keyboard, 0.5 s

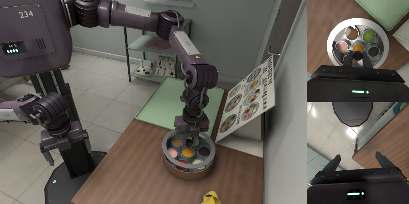R -284 557 429, 0 100 0, 91 0 42, 110. L 126 590 510, -1 100 0, 99 1 13, 27. Base. Camera 689, -1 61 79, 100 1 0

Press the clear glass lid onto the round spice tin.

L> a1 f25 s3 x13
